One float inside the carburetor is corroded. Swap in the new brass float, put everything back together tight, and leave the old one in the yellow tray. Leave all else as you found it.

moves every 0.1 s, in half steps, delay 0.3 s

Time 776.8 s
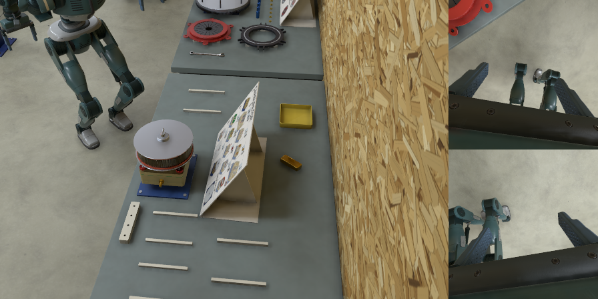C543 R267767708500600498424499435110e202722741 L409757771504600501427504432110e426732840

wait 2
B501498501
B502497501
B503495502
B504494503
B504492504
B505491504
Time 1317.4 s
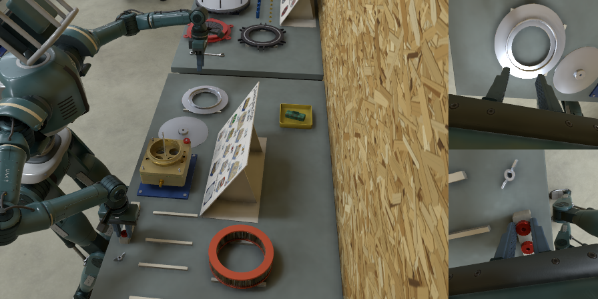C543 R419796466498600499401498514023e365718418 L474768652501599486490486401044e399724675

R498478504500496500500
R501478506500492500500
R501478512500484500500
R502480516500476500500
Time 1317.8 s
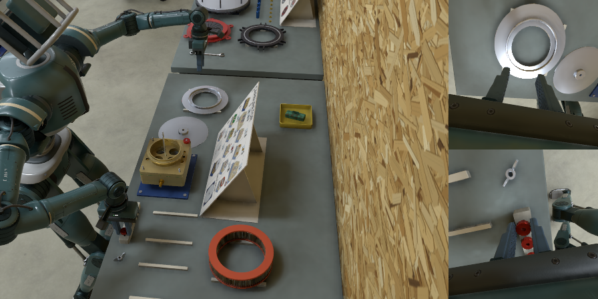C543 R419792467498600499401499514023e365717418 L474768652501599486490486401044e399724675

R504484520500470500500
R505486522500464500500e521492504
R503486524500462500500
R503486526500464500500
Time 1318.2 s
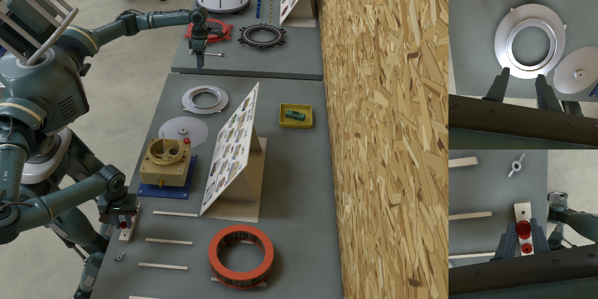C543 R419788469499600499400499499023e366716418 L474768652501599486490486401044e399724675

R503486524500464500500
R505486524500464500500
R505486524500464500500
R503486524500464500500
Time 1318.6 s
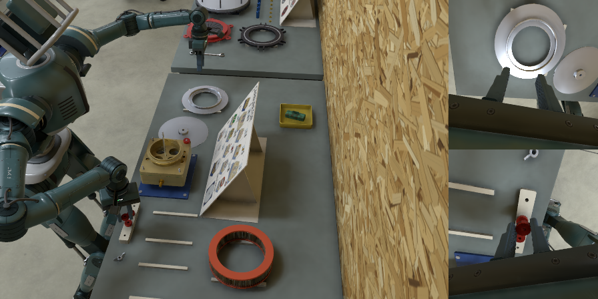C543 R420785475499600498404499471023e370715419 L474768652501599486490486401044e399725675

R503486524500464500500
R505486524500464500500
R505486524500464500500e523490509
R503486524500464500500 Le502504500
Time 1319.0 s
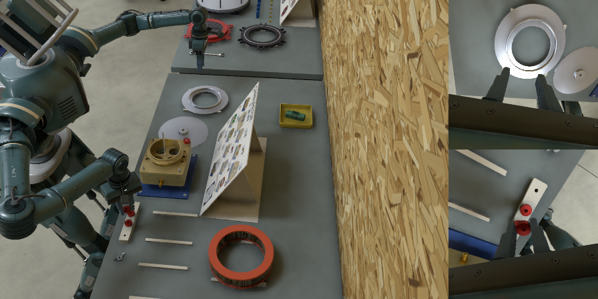C543 R420781480500600498416499445023e375715420 L474768652501599486490486401044e399725675

R503488524500464500500e523492509
R503486524500464502500 Le502508500
R505484524500464500500e523486511
R503488524500464500500 Le502506500
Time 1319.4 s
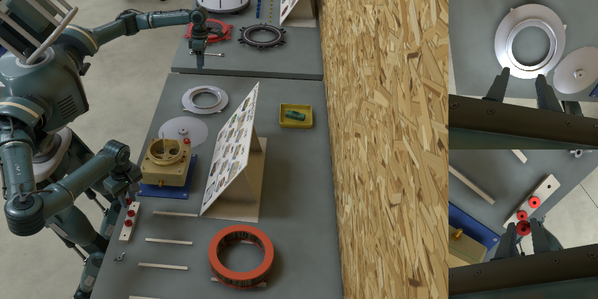C543 R421779485500600498435499424023e380714422 L474768652501599486490486401044e399724675

R505486524502464500500e523488511
R505486524500464502500 Le502508500
R505484524500464500500
R503486524500464500500e522490514
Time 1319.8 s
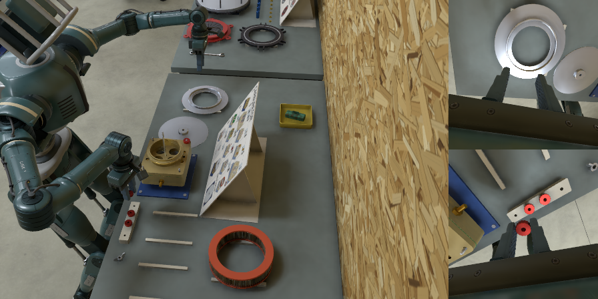C543 R421776490500600498458499409023e385713424 L474768652501599486490486401044e399724675

R503484524500464500500
R503486524500464500500
R505488524500464500500
R505488526500464500500
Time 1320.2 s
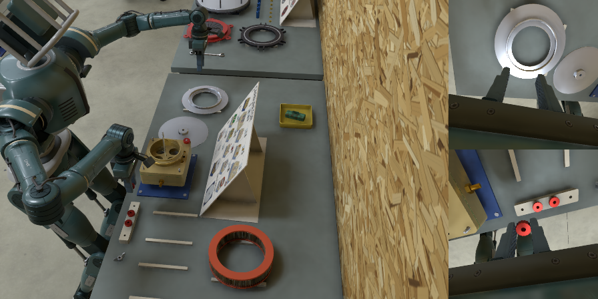C543 R423772495501600498485499401023e390711427 L474768652501599486490486401044e399725675

R505488526500466500500
R505490526500466500500
R505492526500466500500
R505492524502466500500
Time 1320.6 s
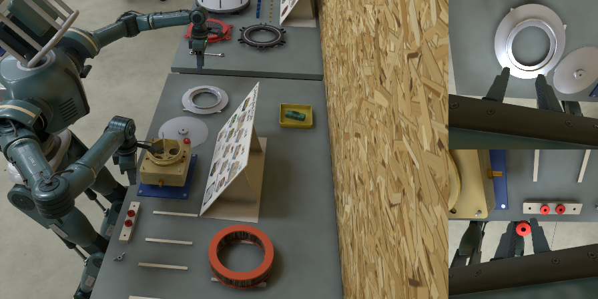C543 R423769501501600499516498401023e397709432 L474768652501599486490486401044e399726675

R507492523502466500500
R507494525500466500500
R507494525500466500500e523490522
R505492524500466500500
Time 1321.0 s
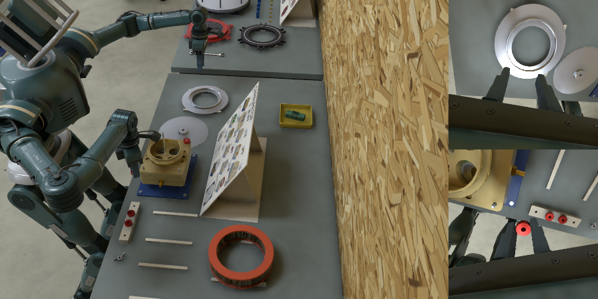C543 R425767506502600500539499408023e400708435 L474768652501599486490486401044e399726675

R505494524500466500500
R507494523500468500500
R507492523500468500500
R507494523500466500500
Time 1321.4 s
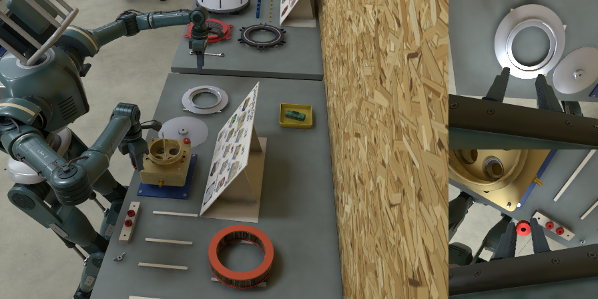C543 R426765511502600500562499421023e405707439 L474768652501599486490486401044e399724675

R507496521500470500500
R504498520500474500500
R504502514500482498500
R503506508500490498500
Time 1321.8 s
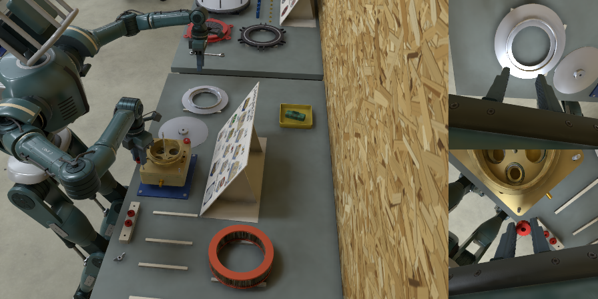C543 R428764516501600500580499440023e409706444 L474768652501599486490486401044e399725675

R500506504500494500500
R500504502
R500502500
hold
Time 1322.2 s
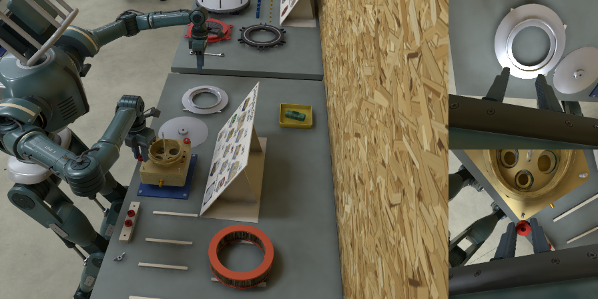C543 R429765518502600500586498450023e411707446 L474768652501599486490486401044e399725675

hold
R500502500
R500504500
R498508500
R498510500
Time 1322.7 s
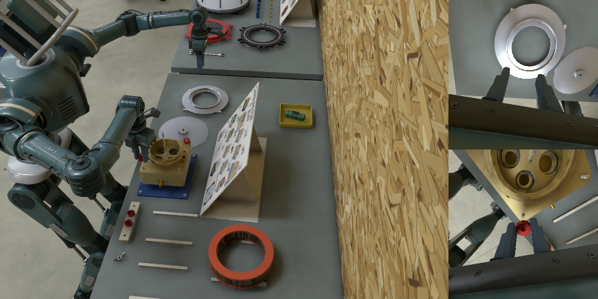C543 R429765519502600500587498450023e412707447 L474768652501599486490486401044e399725675

R500512500
R500514500
R500516500
R500516498
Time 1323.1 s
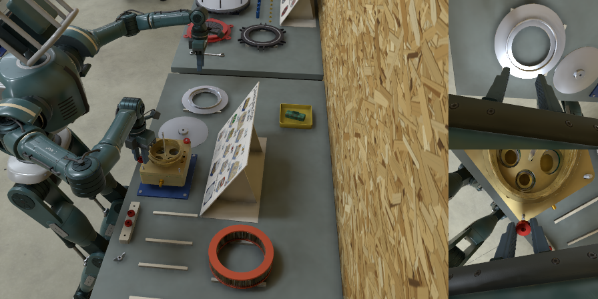C543 R428767519502600500587498450023e412708447 L474768652501599486490486401044e399725675

R500516498
R500514500
R500512502
R500510500
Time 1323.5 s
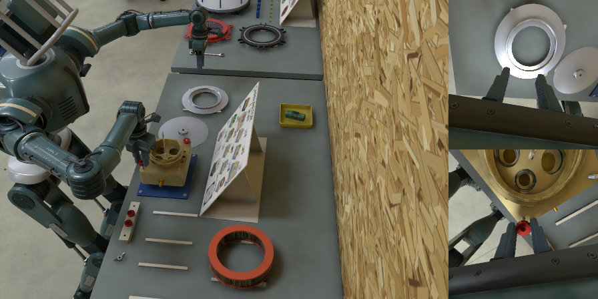C543 R428771518502600500587498450023e412710447 L474768652501599486490486401044e399725675

R500506500
R500506500
R500510498
R500508498
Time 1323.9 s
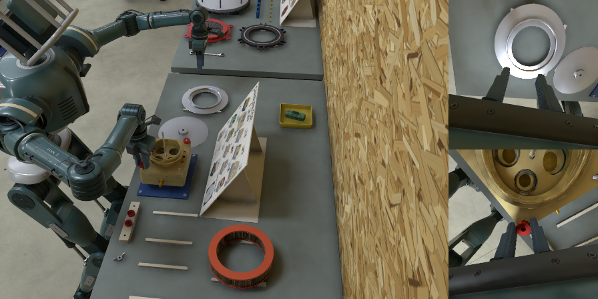C543 R428773519502600500587498450023e412711447 L474768652501599486490486401044e399725675

R500506498
hold
R500504498
hold
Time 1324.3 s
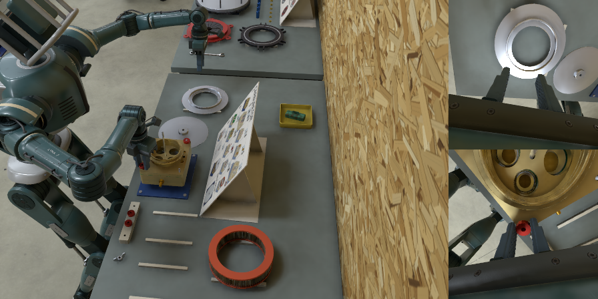C543 R428774519502600500587498450023e412712447 L474768652501599486490486401044e399725675

hold
hold
R500504498
R498506498500502500500
R498504498500512500500
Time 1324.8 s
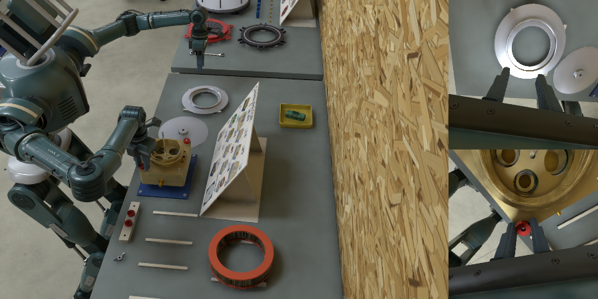C543 R428775519502600500587498450023e412712447 L474768652501599486490486401044e399725675

R498502498500524500500e500494500
R498502498500546500500
R498502498500570500500
R498502498500588502500
